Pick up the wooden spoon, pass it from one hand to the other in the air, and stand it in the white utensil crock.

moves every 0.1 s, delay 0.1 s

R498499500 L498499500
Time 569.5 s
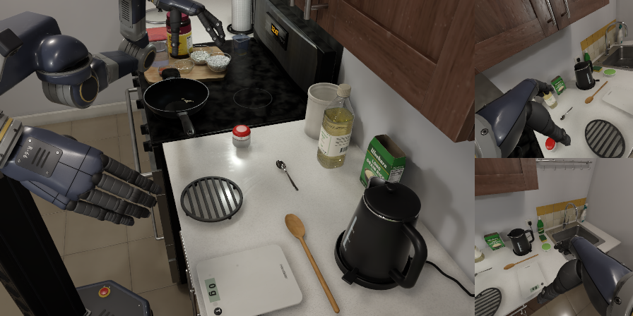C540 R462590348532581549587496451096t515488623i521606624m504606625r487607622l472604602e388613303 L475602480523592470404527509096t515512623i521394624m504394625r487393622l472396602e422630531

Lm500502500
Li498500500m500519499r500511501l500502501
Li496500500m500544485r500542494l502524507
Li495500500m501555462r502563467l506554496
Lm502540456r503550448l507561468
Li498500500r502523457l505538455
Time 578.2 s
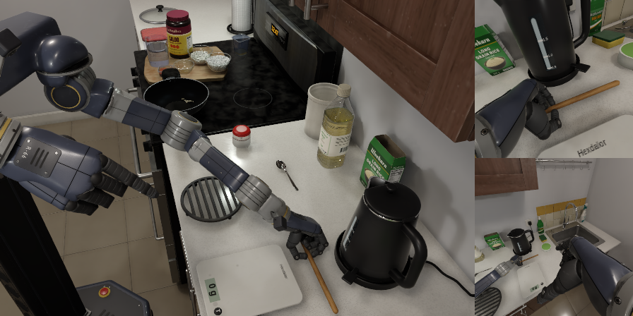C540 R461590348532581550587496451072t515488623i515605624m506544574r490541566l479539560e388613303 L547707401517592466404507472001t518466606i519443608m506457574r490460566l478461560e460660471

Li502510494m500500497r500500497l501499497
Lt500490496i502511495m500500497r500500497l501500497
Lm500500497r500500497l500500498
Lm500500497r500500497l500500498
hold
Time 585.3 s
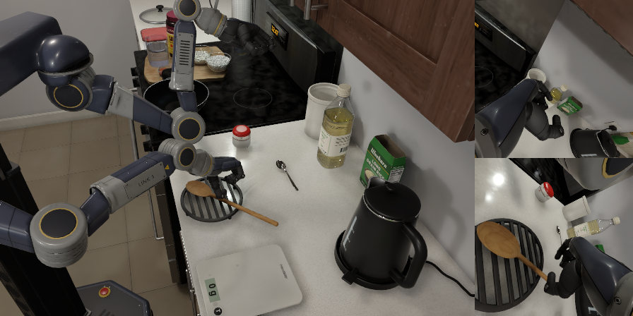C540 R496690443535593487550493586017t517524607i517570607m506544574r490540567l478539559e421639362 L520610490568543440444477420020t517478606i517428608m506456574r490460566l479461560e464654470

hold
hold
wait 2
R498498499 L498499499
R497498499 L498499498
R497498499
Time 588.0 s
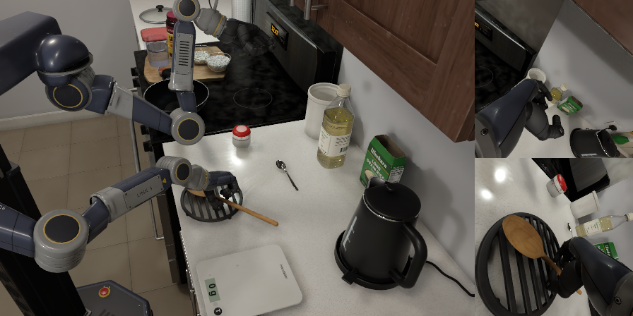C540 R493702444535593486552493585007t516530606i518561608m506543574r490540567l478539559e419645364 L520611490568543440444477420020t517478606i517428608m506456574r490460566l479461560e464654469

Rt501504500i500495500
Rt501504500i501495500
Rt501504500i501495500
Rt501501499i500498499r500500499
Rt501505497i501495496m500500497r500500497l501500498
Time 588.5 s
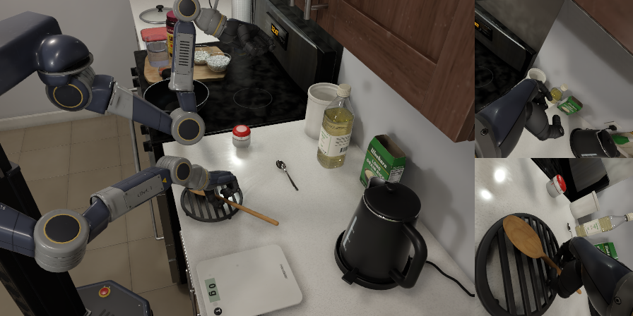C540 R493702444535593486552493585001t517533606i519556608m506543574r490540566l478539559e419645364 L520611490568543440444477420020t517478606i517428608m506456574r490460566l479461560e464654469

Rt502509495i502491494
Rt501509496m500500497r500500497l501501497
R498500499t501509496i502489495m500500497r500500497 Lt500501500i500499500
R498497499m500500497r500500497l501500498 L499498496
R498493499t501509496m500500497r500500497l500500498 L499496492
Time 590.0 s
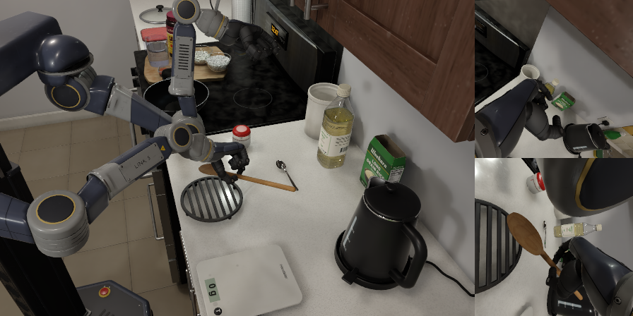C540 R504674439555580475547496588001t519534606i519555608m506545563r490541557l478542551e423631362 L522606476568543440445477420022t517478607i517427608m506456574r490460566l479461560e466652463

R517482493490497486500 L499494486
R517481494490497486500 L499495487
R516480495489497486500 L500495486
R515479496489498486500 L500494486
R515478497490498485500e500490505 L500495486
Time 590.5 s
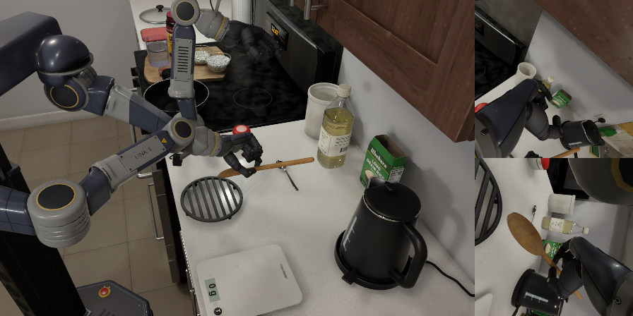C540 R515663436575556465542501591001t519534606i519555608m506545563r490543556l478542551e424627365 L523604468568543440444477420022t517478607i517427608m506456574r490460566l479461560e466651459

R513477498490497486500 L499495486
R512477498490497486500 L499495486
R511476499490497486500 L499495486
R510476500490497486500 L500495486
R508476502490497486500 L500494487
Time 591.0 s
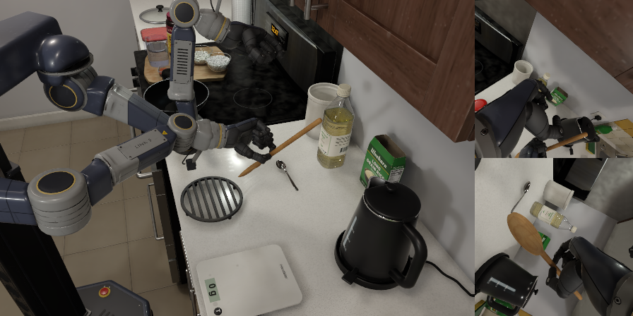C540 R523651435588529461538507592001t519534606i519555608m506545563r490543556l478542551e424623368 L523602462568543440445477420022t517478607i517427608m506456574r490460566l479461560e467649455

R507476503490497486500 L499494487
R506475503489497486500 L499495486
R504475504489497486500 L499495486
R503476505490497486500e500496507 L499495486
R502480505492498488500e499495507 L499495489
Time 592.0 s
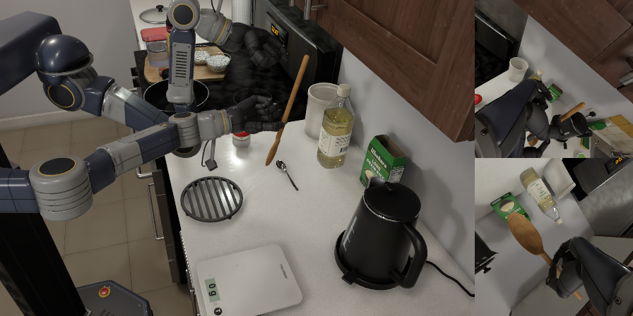C540 R529629439592481467536519591001t519534606i519555608m506545563r490543556l478542551e424619372 L525598451568543440444477420022t517478607i517427608m506456574r490460566l479461560e467647449

hold
hold
Rt499504498 L509502491
L518505483e497506498
L518507482e498508504
L515507486e498507507
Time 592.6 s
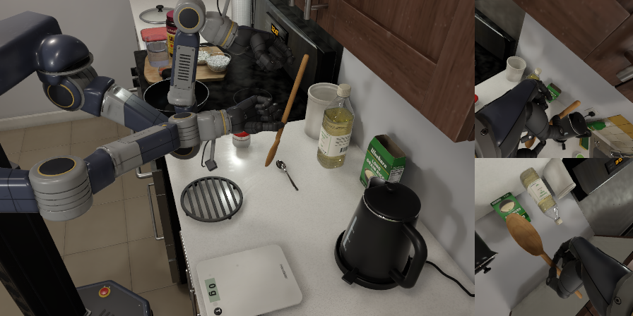C540 R529629439592481467536519591001t518534606i519555608m506545563r490543556l478542551e424619372 L529599447568543440444477420022t517478607i517427608m506456574r490460566l479461560e467648449

L512506489e498506505
L508505491500500499500e498505505
L503503494e499504504
hold
hold
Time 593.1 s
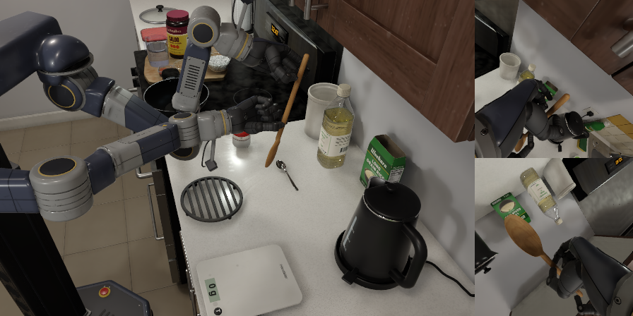C540 R529629439592481467536519591001t518534606i519555608m506545563r490543556l478542551e424619372 L536603442568543441445477420022t517478607i517427608m506456574r490460566l479461560e466651451

hold
Lt501495500i501505500
L497498499
Li500505500
Lt500498500i500505500
Li501505500
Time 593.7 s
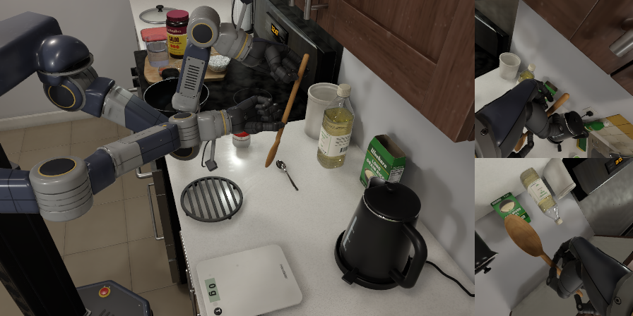C540 R529629439592481467536519591001t518534606i519555608m506545563r490543556l478542551e424619372 L536603442568543440444477420015t517474607i517432608m506456574r490460566l479461560e466651451

Lt500498500i501505500
Lt500497500i500505500
Lt500496500i500505500
Lt500496500i500505500
Lt500497500i501505500
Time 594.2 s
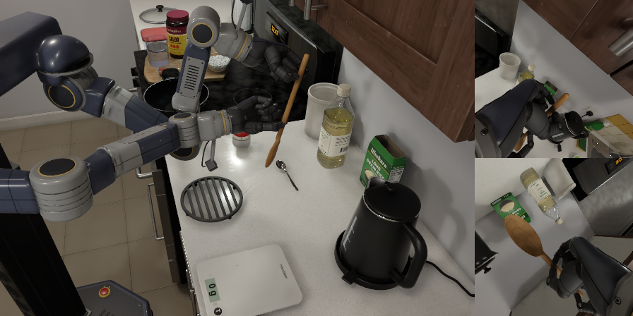C540 R529629439592481467536519591001t518534606i519555608m506545563r490543556l478542551e424619372 L536603441568543440444477420007t517470607i518440608m506456574r490460566l479461560e466650451

Lt500497500i501505500
Lt500499500i500501500
Lt501496497i501505497m500500499r500500499l500500499
Lt501491494i502509493m500500497r500500497l500500497
Lt502487492i503513491
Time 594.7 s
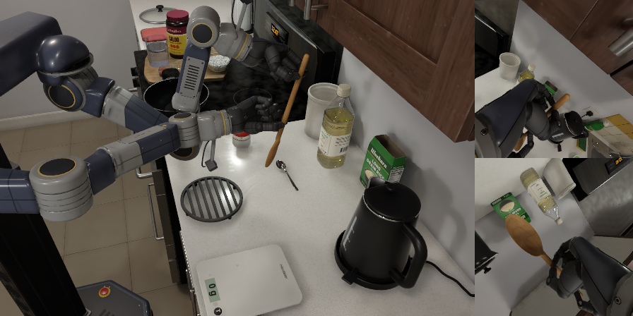C540 R529629439592481467536519591001t518534606i519555608m506545563r490543556l478542551e424619372 L536603441568543440444477420002t518467606i519444608m506456574r490460565l479461559e466650451

Lt501489494m500500497r500500497l501500497
Rt500502499i500496498 Lt501487494i502514492m500500497r500500497l501499497
Rt500501499i500498499 Li503514492m500500497
Rt500499500i500501500 Lm500500497r500500497l500499498
Rt500498500i500502500
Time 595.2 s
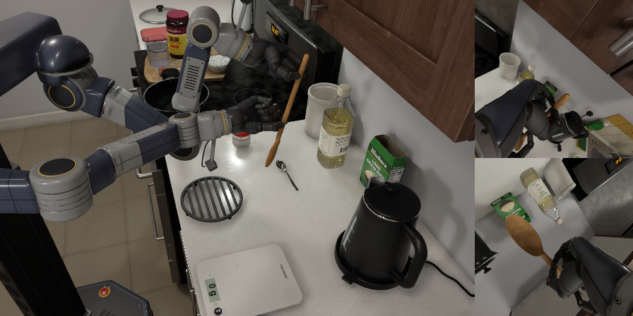C540 R529629439592481467536519591001t518534606i519556608m506545563r490543556l478542551e424619372 L536603441568543440444477420001t518466606i519444608m506456569r490460561l479460554e466651451

Rt500496502i500503500 Lt502487493i503514491m500500497r500499497l500500498
Rt500495501i500504499
Rt499489500i499513500m500499505r500498503l501498502 Lm500500497r500499498l500499498
Rt498487500i498517499m500498507r500498506l501498503
Rt498491499m500499508r500499504l500498506
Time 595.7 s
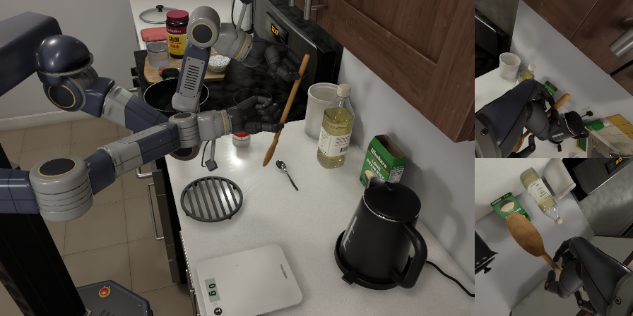C540 R529629439592481467536519591015t517525607i518566608m506544566r490542558l479540552e424619372 L536603441568543440444477420001t517466606i518444609m507456564r490459557l479459552e466651451

Rt499495499m500500506r500500502 Lm500499498r500499499l500499499
Ri499502500m500501504r500500502l500499503
Rl501500502
R497499500500499500500m500500501r500500502l501500502
R491500501500496500500m500500501r500500502
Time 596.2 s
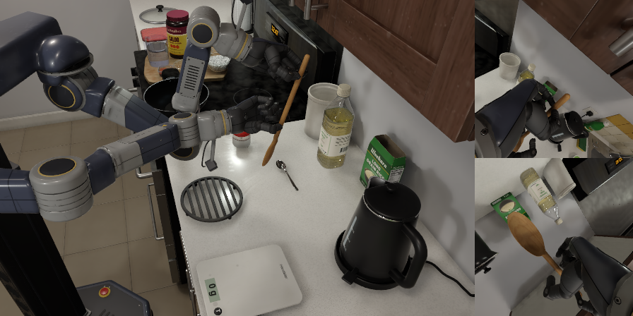C540 R529629439593481467536519591027t516518606i516576607m506544573r490541563l479539558e424619372 L536603441568543440444477420001t517466606i518444609m507455562r490458556l478458551e466651451

R483502503500492500500r500500502
R476503503500488500500r500500502
R470504501500487500500 L498499501501500499500
R466502490500491499500r500499501e495499462 L500501509503501497500
R464501478500495500500r500499501 L502503520506503494500
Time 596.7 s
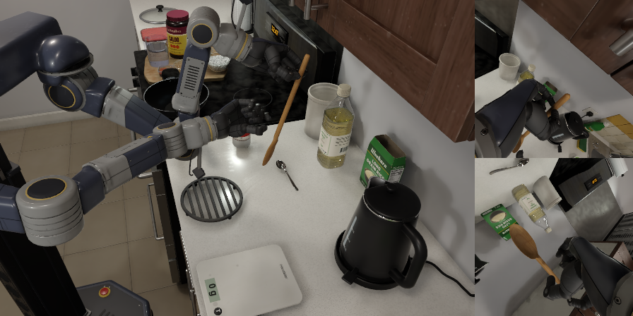C540 R518631441597481485519519596027t516518606i516576607m506544574r490541565l479539559e424619360 L536603442568543441444479420001t517466606i518444609m507455562r490458556l478458551e466651452

R463500471500498500500 L504504530509504490500
R464499470 L505505536511505488500
R469499474 L505506537512505487500
R477499479e490496477 L504506535511505487500
R487499488 L503506534511505487500
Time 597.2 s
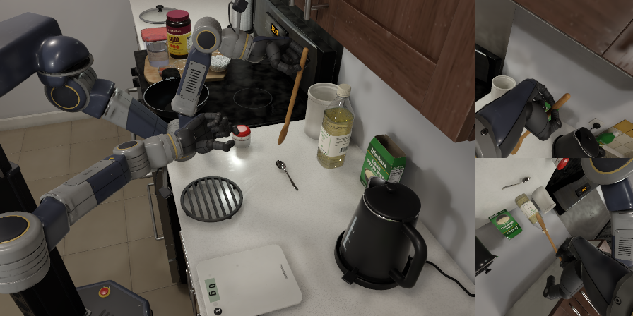C540 R500631426597481488516519597027t516518606i516576607m506544574r490540566l479539559e418618338 L539606460572540443436506424001t518466606i518444609m507455562r490458556l478458551e461661462

R495500496 L502505533512505486500
L500506532512505487500
L499506531511505487500
L498505530511505487500
L497506529512505487500
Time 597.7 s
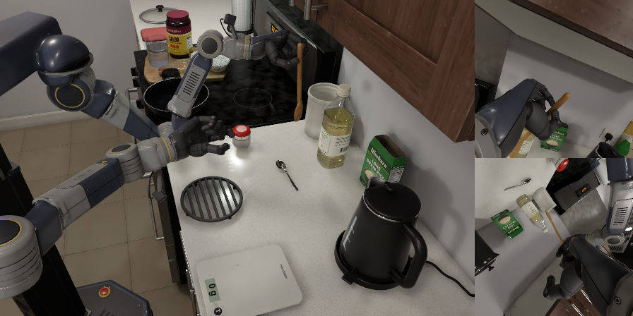C540 R499631425597481488516520597027t516518606i516576607m506544574r490540566l479539559e417617335 L540610478575535444434538436001t518466607i519444608m507455562r490458556l478458551e451670472

L496506527512505487500
L494506527511505486500
L493507526511505486500
L493508525511505487500
L493507521510504489500
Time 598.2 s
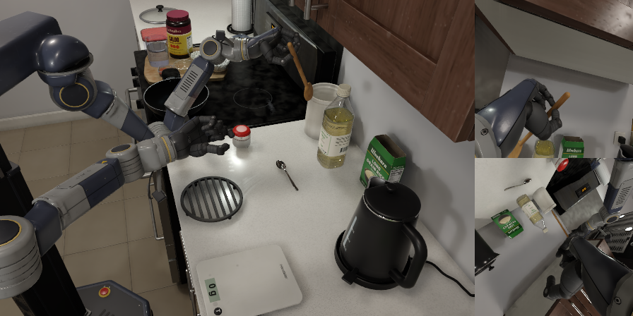C540 R499631424597481487516519597027t516518606i516576607m506544574r490540566l479539559e417617335 L538613494578529444442567454001t519466607i519445608m507455562r490458556l478458551e443676480

L493505515508503492500
L495502507505502495500e497500506
hold
hold
hold
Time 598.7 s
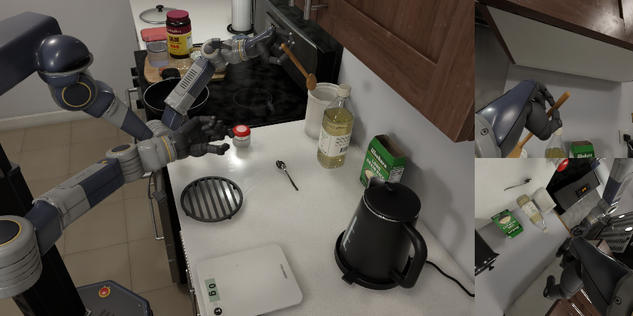C540 R499631424597481487516519597027t516518606i516576607m506544574r490540566l479539559e417617335 L536616500578526444447577463001t519466607i519445608m507455562r490458556l478458551e440676484

hold
hold
L506503507498502500500
L515508515497503500500
L522512521496504501500
L525516524494504502500
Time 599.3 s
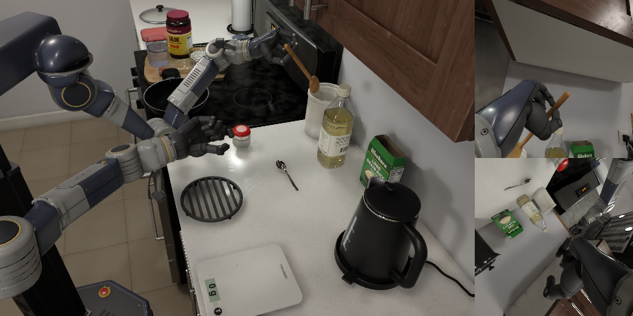C540 R498631424597481487516519597027t516518606i516576607m506544574r490540566l479539559e417617335 L539617502577525441446576462001t519466607i519445608m507455562r490458556l478458551e442674485

L524521524493503504500
L522525522493502507500
L520527519492501509500t499487493i503514490r499499500
L518529517492501509500
L517530516493501509500
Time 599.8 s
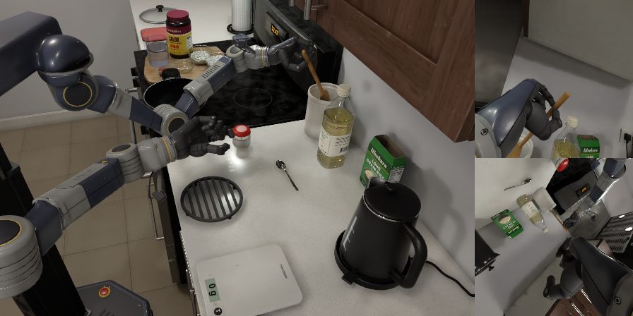C540 R499631424597481487516519597027t516518606i516576607m506544574r490540566l479539559e417617335 L554630515570524433437564456001t519466607i519445608m507455562r490458556l478458551e449665491

L515528515494500509500
L511523511496500507500
L507517507497500505500
L503510505498500503500
L501505503499500502500
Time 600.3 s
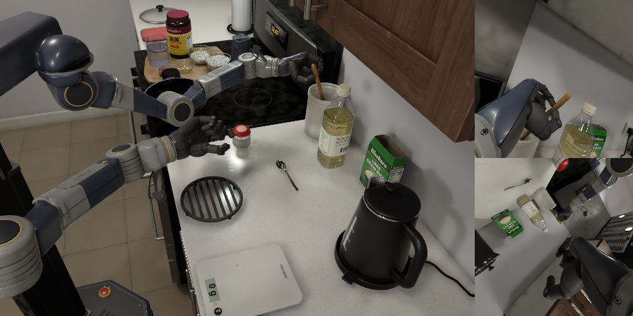C540 R499631424597481487516520597027t516518606i516576607m506544574r490540566l479539559e417617335 L561645522565526429428549451001t518466607i519445608m507455562r490457556l478458551e452657496

L500502501
hold
hold
hold
hold
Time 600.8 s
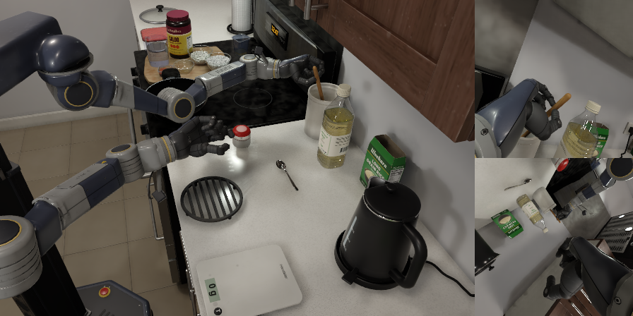C540 R499631424597481487516519597027t516518606i516576607m506544574r490540566l479539559e417617335 L562647523565526428427547451001t518466607i519445608m507455562r490457556l478458551e453655497

hold
L498497499
hold
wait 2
Lt500493497i501508496
Lt499500500i500501500
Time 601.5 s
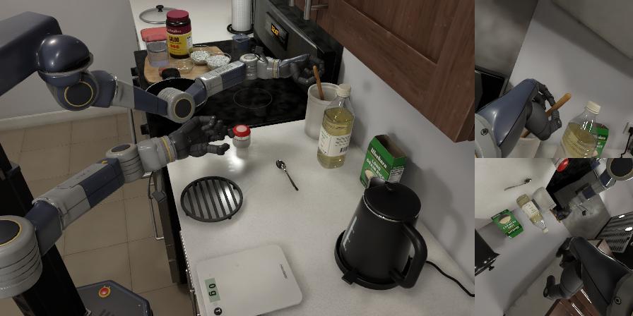C540 R499631424597481487516519597027t516518606i516576607m506544574r490540566l479539559e417617335 L562647523565526429427547451001t518466607i519445608m507455562r490457556l478458551e453655497

Lt500502500i500499500
Lt500503500i500497500
Lt500504499i500496499
Lt500507501i499490499m500501503r500501502l500501501
Lt499513500i498484499m500501506r500500504l501503503
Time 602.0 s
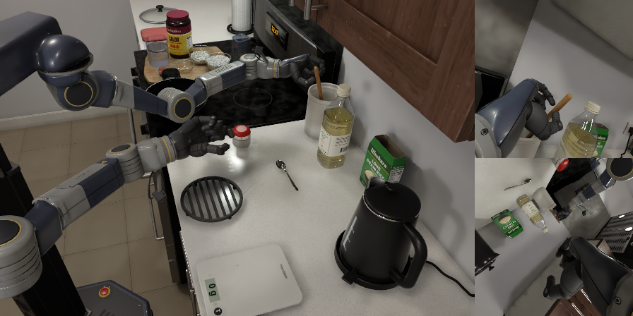C540 R499631424597481487516519597027t516518606i516576607m506544574r490540566l479539559e417617335 L562647523565526429427547451007t518470607i519441608m507455562r490457556l478458551e453655497

Lt498513501i498483500m500500507r500501504l501502505
Lt498508500i498489500m500500506r501503504
Lm500500506r500502504l500500502
Lt499500499r500501505l500499503
Lt500500499
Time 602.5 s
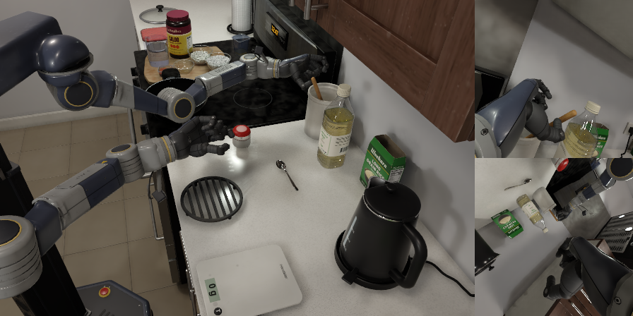C540 R499631424597481487516519597027t516518606i516576607m506544574r490540566l479539559e417617335 L562647523565526429427547451029t516484607i516423608m507456572r490460563l478461556e453655497

Ll500500502
Lm500500501l500500501
L495497503
L489493509l501500501
L483489515
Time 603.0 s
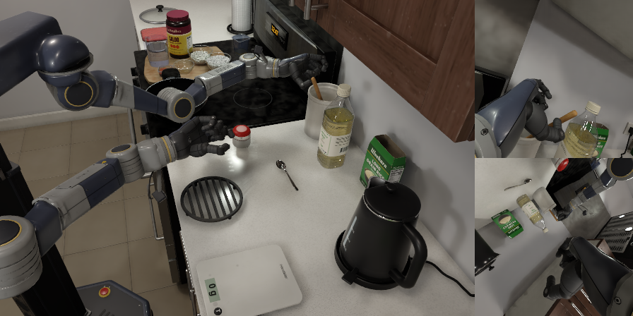C540 R499631424597481487516519597027t516518606i516576607m506544574r490540566l479539559e417617335 L562647524565526429427547451029t516484607i516422608m507456574r490460566l478460558e452655498

L478486521
L474483524l500501501
L470481525
L467481526e485499516
L464480526
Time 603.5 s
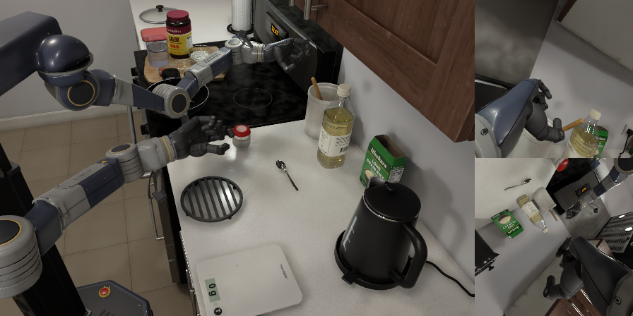C540 R499631424597481487516519597027t516518606i516576607m506544574r490540566l479539559e417617335 L548638537565526429427547451029t516484607i516422608m507456574r490460566l478461560e448655503

L466481523
L472483519
L481489512
R499499499 L491495505
hold
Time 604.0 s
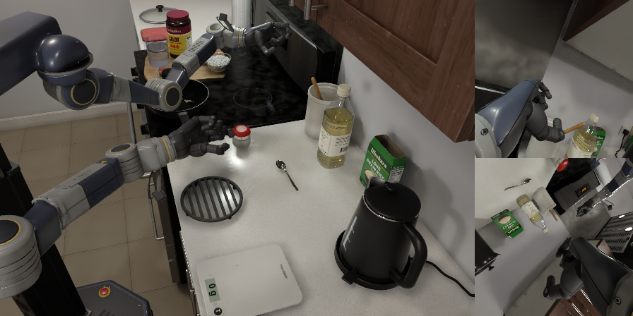C540 R498631424597481487516519597027t516518606i516576607m506544574r490540566l479539559e417617335 L534631547565526429427547451029t516484607i516422608m507456574r490460566l478461560e441654510

hold
hold
hold
hold
hold
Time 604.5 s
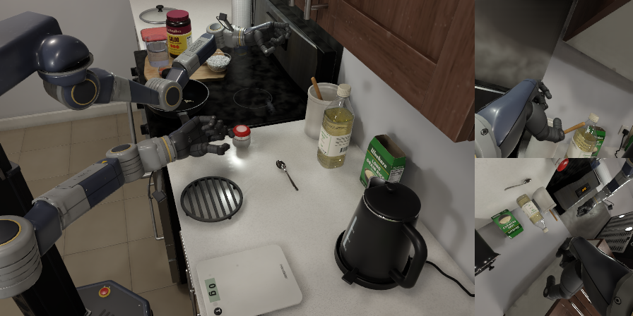C540 R499631424597481487516519597027t516518606i516576607m506544574r490540566l479539559e417617335 L534631547565526429427547451029t516484607i516422608m507456574r490460566l478461560e441654511

hold
hold
hold
hold
hold
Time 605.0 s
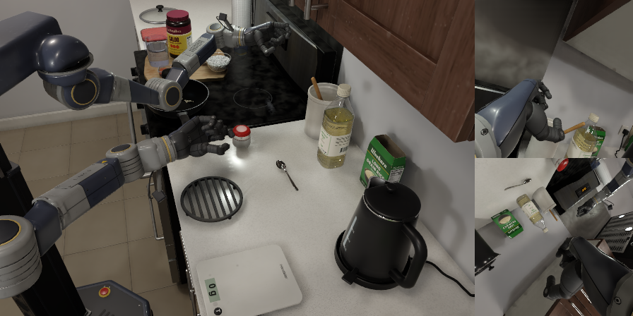C540 R499631424597481487516519597027t516518606i516576607m506544574r490540566l479539559e417617335 L534631547565526429427547451029t516484607i516422608m507456574r490460566l478461560e441654511

done
